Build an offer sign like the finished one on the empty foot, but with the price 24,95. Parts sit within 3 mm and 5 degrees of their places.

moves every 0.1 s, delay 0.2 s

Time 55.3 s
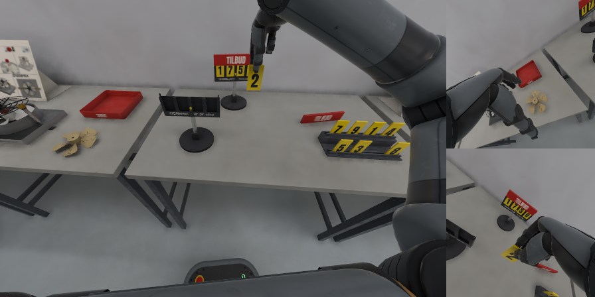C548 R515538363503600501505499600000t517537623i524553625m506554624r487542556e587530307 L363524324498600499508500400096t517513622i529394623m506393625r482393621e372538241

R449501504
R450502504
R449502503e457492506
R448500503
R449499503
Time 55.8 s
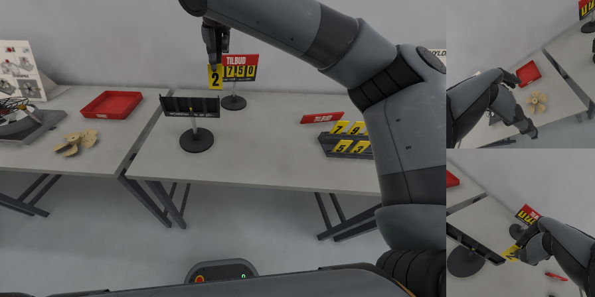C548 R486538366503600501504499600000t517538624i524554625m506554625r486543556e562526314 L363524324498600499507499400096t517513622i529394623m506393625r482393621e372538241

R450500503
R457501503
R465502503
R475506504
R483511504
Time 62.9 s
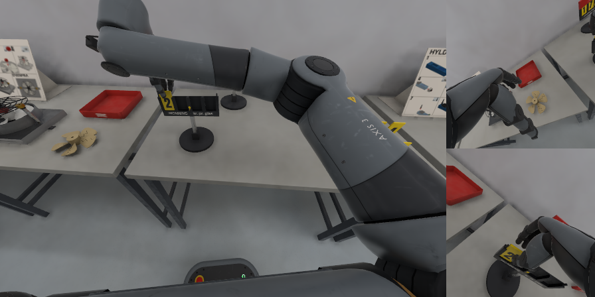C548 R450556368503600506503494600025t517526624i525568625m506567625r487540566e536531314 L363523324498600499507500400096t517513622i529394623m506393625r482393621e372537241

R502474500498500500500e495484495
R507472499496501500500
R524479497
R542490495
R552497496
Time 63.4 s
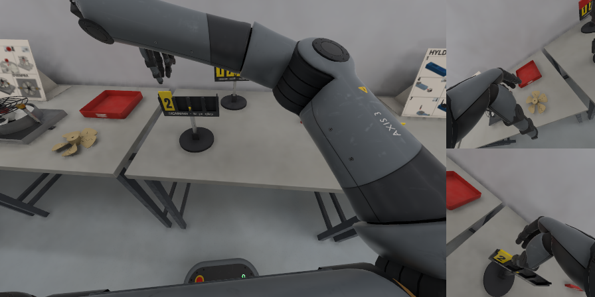C548 R455544367503600502504498600025t517526624i525568625m506567625r487540566e538525313 L363523324498600499508500400096t517513622i529394623m506393625r482393621e373537241

R555501496e553506504
R555502495
R554503494
R554502495
R556501496
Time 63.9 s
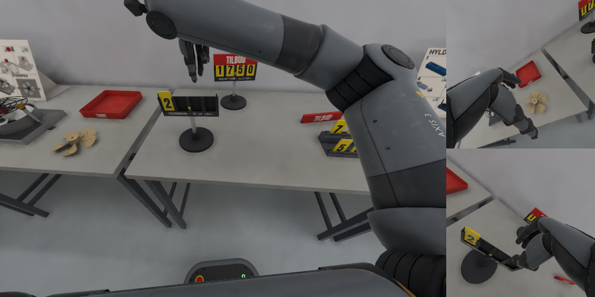C548 R483544364502600503504497600025t517526624i525568625m506567625r487540566e566529314 L363523324498600499507500400096t517513622i529394623m506393625r482393621e372537241

R556501496e547504484
R556501495
R555500495
R554500496
R554501497
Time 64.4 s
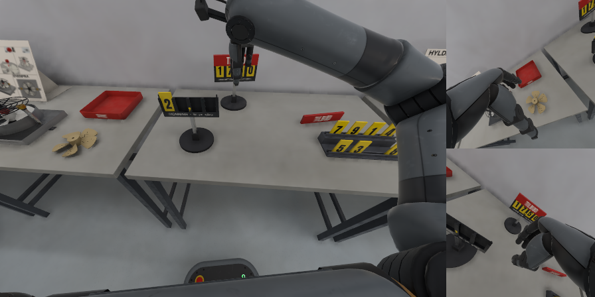C548 R514545362502600502504498600025t517526624i525568625m506567625r487540566e592533304 L363524324498600499507499400096t517513622i529394623m506393625r482393621e372538241

R554504498
R553505499e533499464
R552506499
R550507498
R550508498499501500500
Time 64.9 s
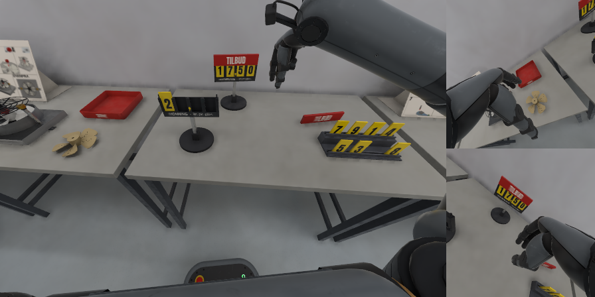C548 R543547361503600502504498600025t517526624i525568625m506567625r487540566e611534285 L363524324498600499507499400096t517513622i529394623m506393625r482393621e372538241

R552508499
R553509500
R553509500
R552508501
R552509501
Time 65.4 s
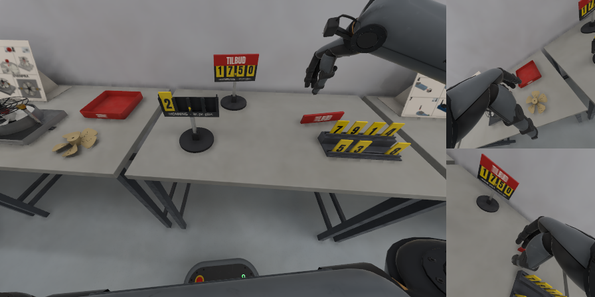C548 R572552360502600501505499600025t517526624i525568625m506567625r487540566e620529263 L363524324498600499507500400096t517513622i529394623m506393625r482393621e372538241

R553511501
R554512500
R554511499500501500500
R554509498
R554509498e499498491
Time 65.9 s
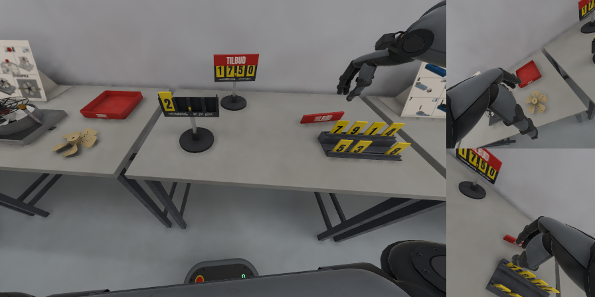C548 R601558360502600501505499600025t517526624i525568625m506567625r487540566e620522249 L363524324498600499507500400096t517513622i529394623m506393625r482393621e372538241

R554509500
R553508502
R553509501500501499500
R551509500
R549507499
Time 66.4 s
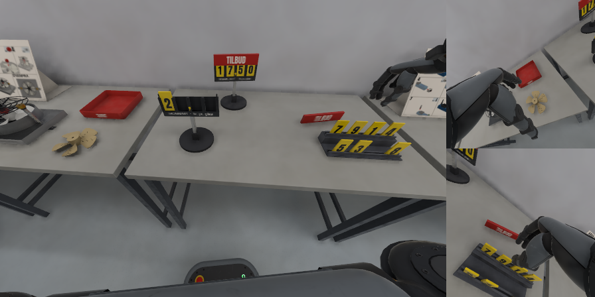C548 R631562360502600501506499600025t517526624i525568625m506567625r487540566e620522248 L363523324498600499507500400096t517513622i529394623m506393625r482393621e372537241

R547507500
R544516501
R539528502
R527535501
R515536499
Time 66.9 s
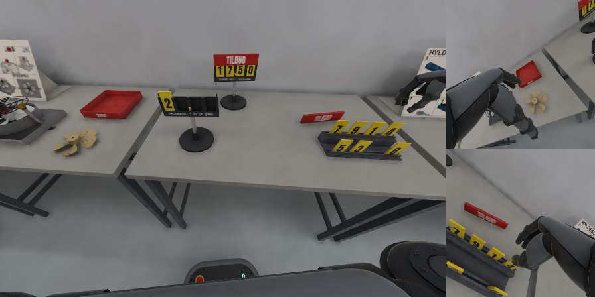C548 R656570360502600501506499600025t517526624i525568625m506567625r487540566e622528256 L363523324498600499507500400096t517513622i529394623m506393625r482393621e372537241

R508530499
R505523499
R503516500
R502509500
R501504500
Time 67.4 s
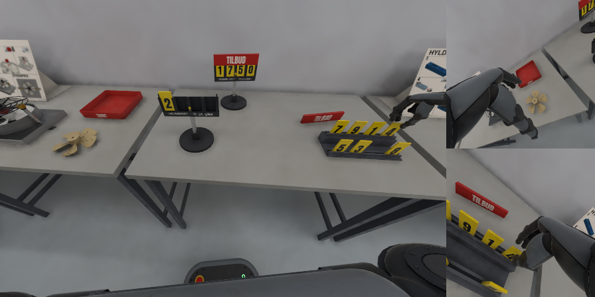C548 R661586360503600501506498600025t517526624i525568625m506567625r487540566e622532258 L363523324498600499507500400096t517513622i529394623m506393625r482393621e372537241

hold
hold
Rt500504500i500495500m500496500
Rt500506500i499493500m500494500
Rt500506500i499493500
Rt500505500i499493500m500494500
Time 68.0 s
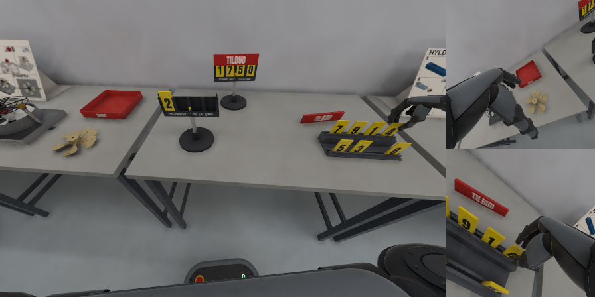C548 R661587360503600501506499600022t517527624i525565625m506566625r487540566e622532258 L363523324498600499507500400096t517513622i529394623m506393625r482393621e372537241

Rt500505500i499493500m500494500
Rt500505500i499493500m500494500
Rt500505500i499493499m500494500
Rt500505500m500494500
Rt500504499m500498499
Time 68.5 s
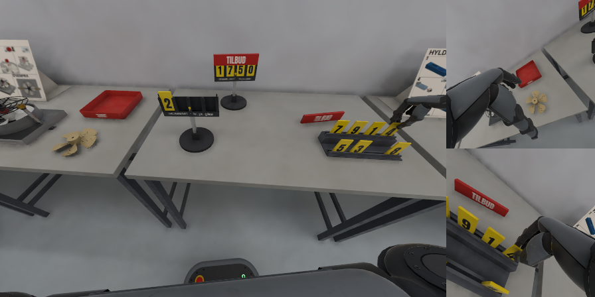C548 R661587360503600501506499600004t517535624i524555626m506556625r487540566e622532258 L363523324498600499507500400096t517513622i529394623m506393625r482393621e372537241

Rt501510496i499494497m500497497r500500498
Rt502516494i499491497m500495496r500500497
Rt502517493i499490496m500493496
Rt502516494r500500497
Rr500500497
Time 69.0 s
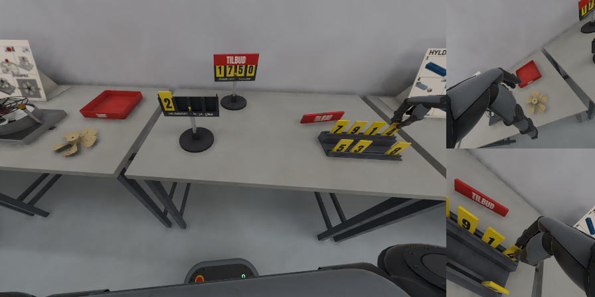C548 R661587360503600501506499600000t517537623i524554625m506554624r487541564e622532258 L363523324498600499507500400096t517513622i529394623m506393625r482393621e372537241

R500497500
R501494500r500500497
R501490500
R501488500
R501484500r500501498
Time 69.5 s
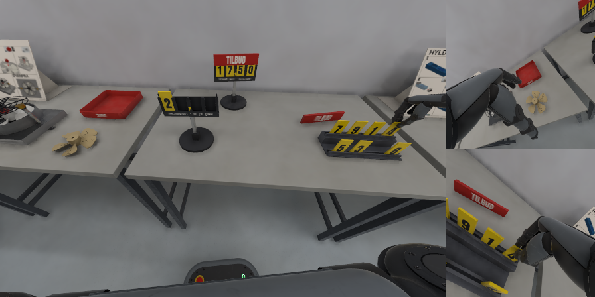C548 R662585360503600501506499600000t516537623i524553625m506554624r487541560e622532258 L363523324498600499507500400096t517513622i529394623m506393625r482393621e372537241

R500480500
R499474501
R497468501r500501498
R492461501
R485460499
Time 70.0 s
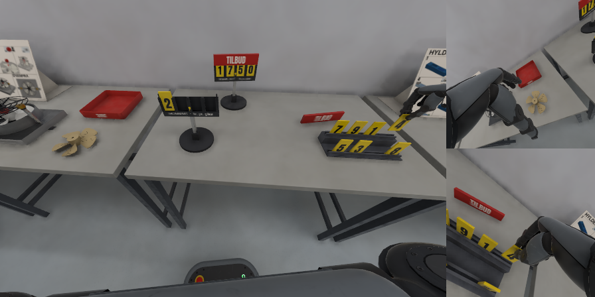C548 R662574361503600501506498600000t516537623i524553625m506554624r487542558e622531258 L363523324498600499507500400096t517513622i529394623m506393625r482393621e372537241

R469468499
R455477499
R449485499
R448488500501499500500
R449491500
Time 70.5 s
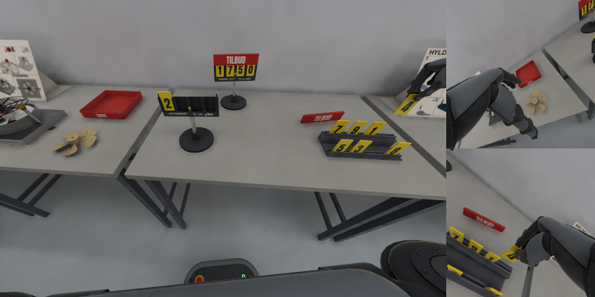C548 R646557360503600501507498600000t516537623i524553625m506554624r486542556e621524252 L363523324498600499507499400096t517513622i529394623m506393625r482393621e372537241

R449493499
R448492498
R446492498
R446490499501499500500
R446490500
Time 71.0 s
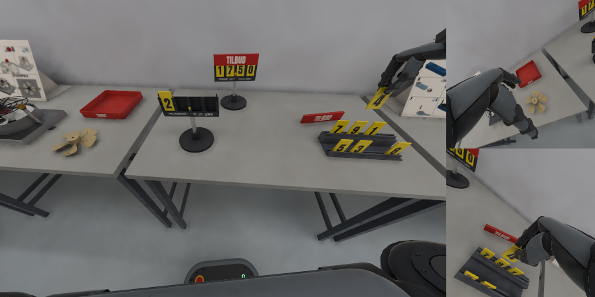C548 R617552360504600502506497600000t516537623i524553625m506554624r486542556e620521247 L363523324498600499507499400096t517513622i529394623m506393625r482393621e372537241

R447490501
R447491501
R449490501500499500500e501511525
R450488501
R450489500501499500500
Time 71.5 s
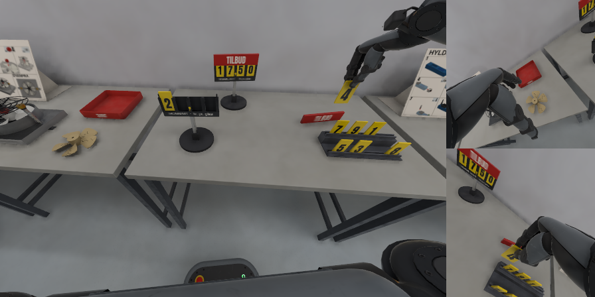C548 R587547360504600503505496600000t516537623i524553625m506554624r486542556e620525256 L363523324498600499507500400096t517513622i529394623m506393625r482393621e372537241

R450493499
R449493499
R448494499e485507539
R448494499
R447493499501499499500
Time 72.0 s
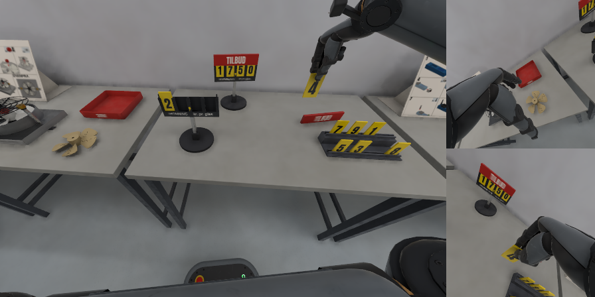C548 R559542360504600504504495600000t516537623i524553625m506554624r486542556e616531276 L363523324498600499507500400096t517513622i529394623m506393625r482393621e372537241

R447494500
R447495502
R446496505
R446497505e462493532
R447498504
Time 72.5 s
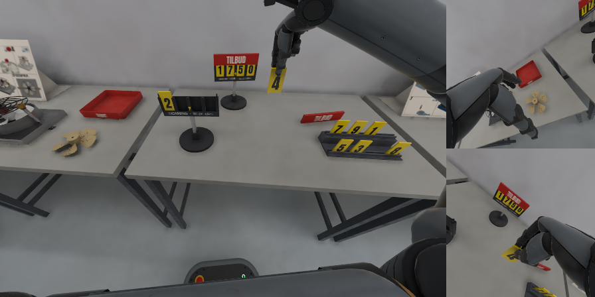C548 R530538360505600505503495600000t516537623i524553625m506554624r486542556e599531298 L363523324498600499507500400096t517513622i529394623m506393625r482393621e372537241

R446499503
R447500504
R448500506
R448502505
R447502504t503515495i499490496m500494498r500501500e455491509
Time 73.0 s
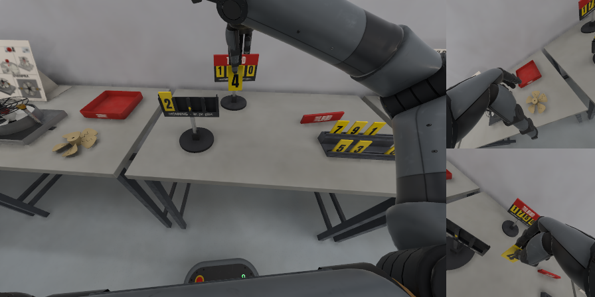C548 R500538363506600505503495600000t516537623i524553625m506554624r486542556e576528311 L363524324498600499508500400096t517513622i529394623m506393625r482393621e372538241

R447500503
R448499503
R454501504
R463505504
R476511503
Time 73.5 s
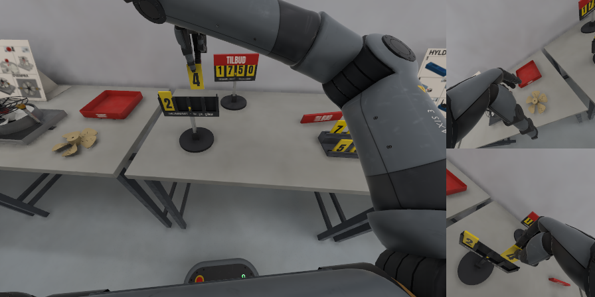C548 R471538365506600505503495600000t517537623i524553625m506554625r486543556e550524314 L363523324498600499507500400096t517513622i529394623m506393625r482393621e372537241

R487515503
R494513502
R498508501
hold
hold
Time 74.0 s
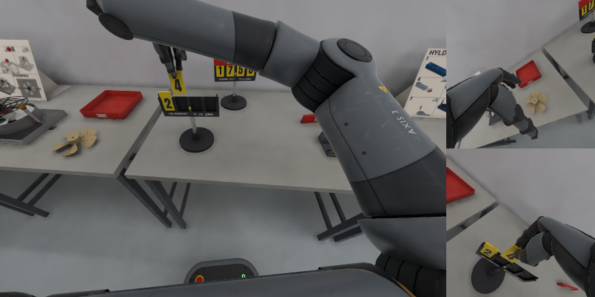C548 R461544367505600505503495600000t517537623i524553625m506554625r486543556e543526314 L363523324498600499507500400096t517513622i529394623m506393625r482393621e372537241

hold
R500500500
R500501500501501500500
R500502500
R500503500501501500500
R501502500501501500500
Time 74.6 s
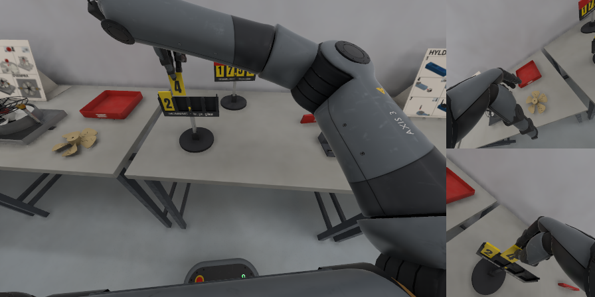C548 R461545367505600506504494600000t517537623i524553625m506554625r486543556e543526314 L363523324498600499507500400096t517513622i529394623m506393625r482393621e372537241

R501501500501501500500
hold
hold
hold
hold
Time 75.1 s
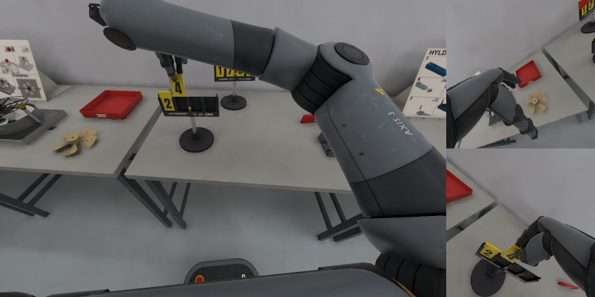C548 R461546367505600507505492600000t517537623i524553625m506554625r486543556e543527314 L363523324498600499507500400096t517513622i529394623m506393625r482393621e372537241

R500500500
R499502500
R499503500
R500504500
R500504500
R501505500e502499500
R500507499
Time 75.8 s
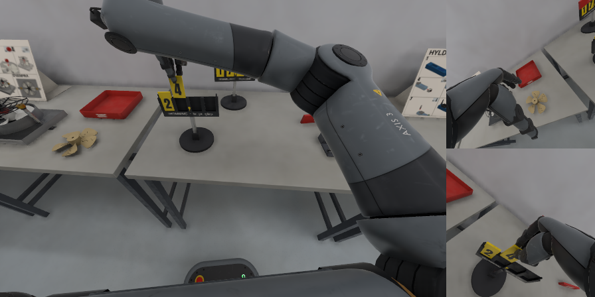C548 R461547367505600507505492600000t517537623i524553625m506554625r486543556e543528315 L363523324498600499507500400096t517513622i529394623m506393625r482393621e372537241

hold
hold
hold
R499504501
R499502501
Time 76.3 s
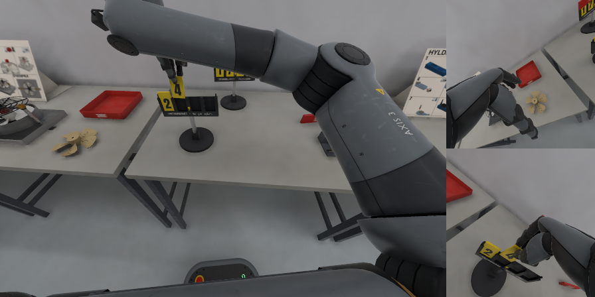C548 R461547367505600508506492600000t516537623i524553625m506554625r486543556e544527315 L363523324498600500507500400096t517513622i529394623m506393625r482393621e372537241

R499501501
R499500500
R500499500
R500499499
hold
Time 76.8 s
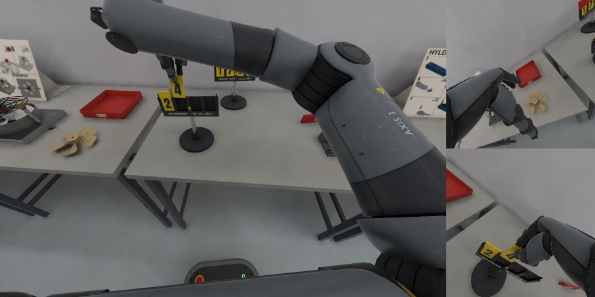C548 R461547367505600507505492600000t517537623i524553625m506554625r486543556e544527314 L363523324498600499507500400096t517513622i529394623m506393625r482393621e372537241

hold
hold
R501499500
R501498501
R501498500
R502498500
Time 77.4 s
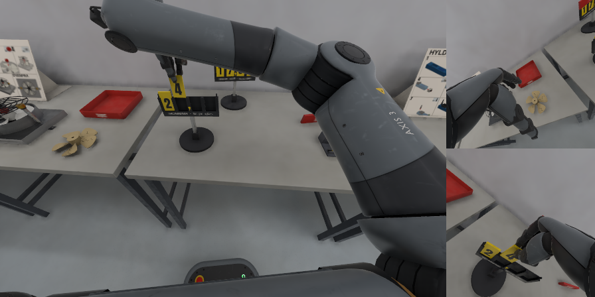C548 R461546367505600507505492600000t517537623i524553625m506554625r486543556e544526314 L363523324498600499507500400096t517513622i529394623m506393625r482393621e372537241

R502499500
R501500499
R500501499
hold
hold
hold
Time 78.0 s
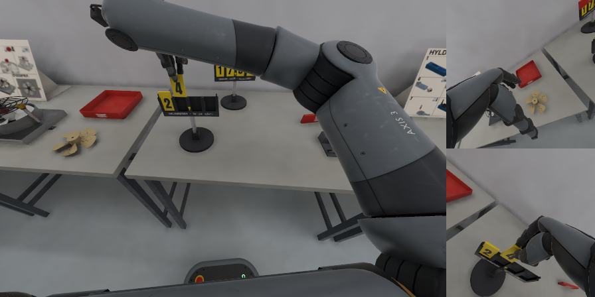C548 R461546367505600507505492600000t517537623i524553625m506554625r486543556e544526314 L363523324498600499507500400096t517513622i529394623m506393625r482393621e372537241

R500499500
hold
R500500500
R500501500
hold
R501501500
R501501500
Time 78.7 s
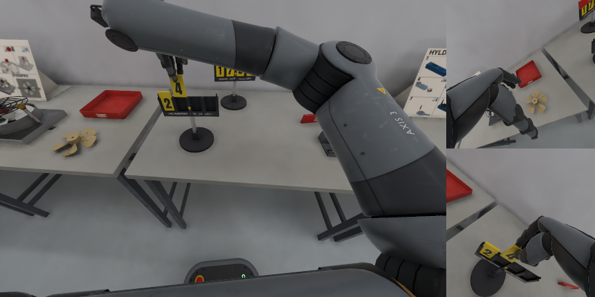C548 R461546367505600507505492600000t517537623i524553625m506554625r486543556e544526314 L363523324498600499507500400096t517513622i529394623m506393625r482393621e372537241

R501501500
R501502500
R501502501
hold
hold
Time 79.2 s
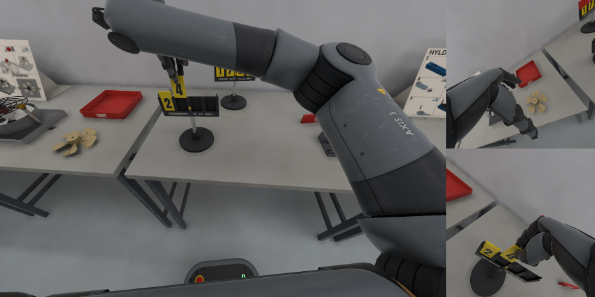C548 R462547367505600507505492600000t517537623i524553625m506554625r486543556e544527315 L363523324498600499507500400096t517513622i529394623m506393625r482393621e372537241

hold
R500500499
hold
Rt504516494m500494496
hold
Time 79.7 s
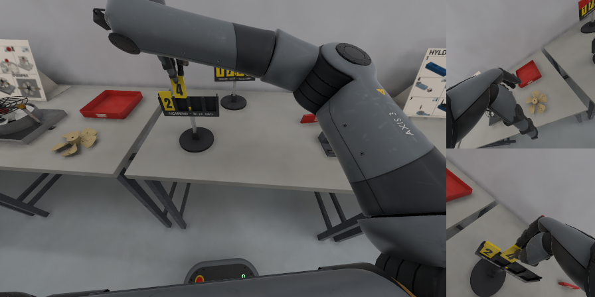C548 R462547367505600507505492600000t517537623i524553625m506554625r486543556e544527315 L363523324498600499507500400096t517513622i529394623m506393625r482393621e372537241

hold
hold
R500501500
R500504499
R499506499
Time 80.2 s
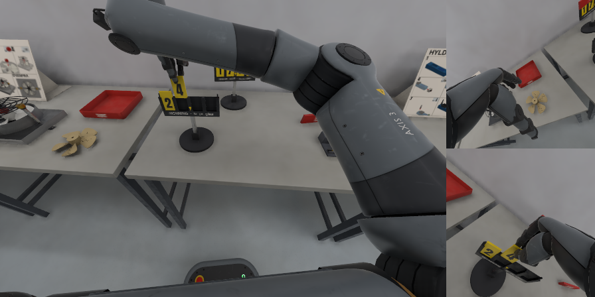C548 R462547367505600507505492600000t517537623i524553625m506554624r486543556e544527315 L363523324498600499507500400096t517513622i529394623m506393625r482393621e372537241

R499508500
R500510500
R501512500
R501512499
R501512499
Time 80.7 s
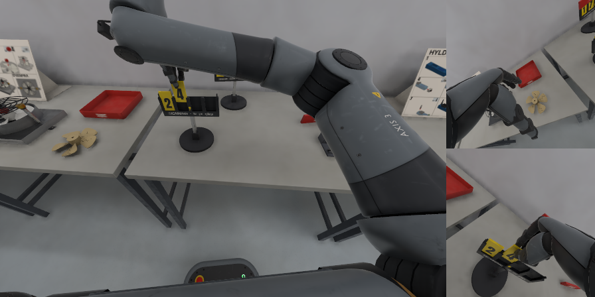C548 R461552367506600507505492600000t517537623i524553625m506554624r486543556e545530315 L363523324498600499507500400096t517513622i529394623m506393625r482393621e372537241

R501511500
R501510500
R501508499t502515494
R501505499
R500503500
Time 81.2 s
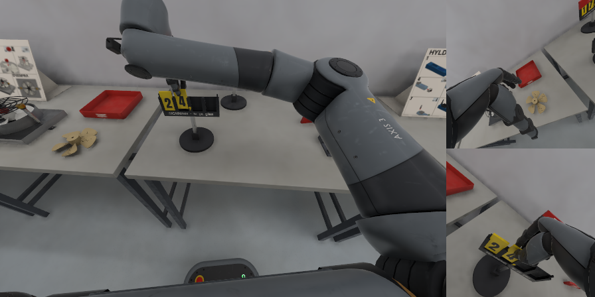C548 R462558367505600507505492600000t517537623i524553625m506554624r486543556e547533316 L363523324498600499507500400096t517513622i529394623m506393625r482393621e372537241

R500502500
hold
hold
R501500500
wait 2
R500500500t502512496i499493497m500496498
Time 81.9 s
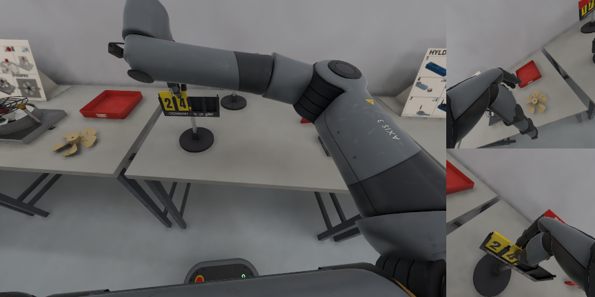C548 R462559367505600507505492600000t517537623i524553625m506554624r486543556e547533316 L363523324498600499507500400096t517513622i529394623m506393625r482393621e372537241

Rt501504499i500497499m500499499
Rt500499500i500501500m500501500
Rt500499500i500501500m500501500
Rt500498500i500502500m500502500
Rt500498500i500502500m500502500
Rt500494500i501507500m500506500r500499502
Rt500490500i501514500m500511500r500499505
Rt500492500i501511499r500499505
Rt500496500r500499505
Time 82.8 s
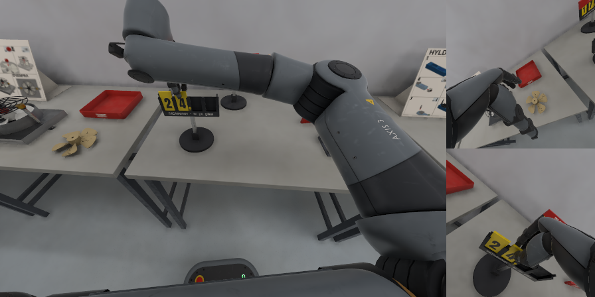C548 R462559367505600507505492600010t517532623i525558625m506559624r486543557e547533316 L363523324498600499507500400096t517513622i529394623m506393625r482393621e372537241

Rr500499505
Rr500499504
Rr500499504
hold
hold
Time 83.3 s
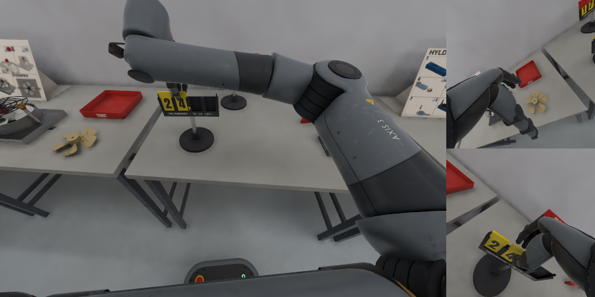C548 R462559367505600507505492600025t517526623i525568624m506567624r487541565e547533316 L363523324498600499507500400096t517513622i529394623m506393625r482393621e372537241

R500496500
R500490500e498492498
R500484499
R500478499
R502474501497500501500
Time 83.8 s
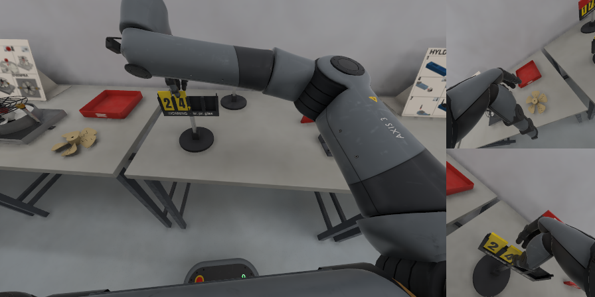C548 R462555367505600507505492600025t517526623i525568624m506567624r487540567e546530316 L363523324498600499507499400096t517513622i529394623m506393625r482393621e372536240

R508473501495499502500
R524481498496499502500
R540490495e539499502
R550497494
R553499494499500500500
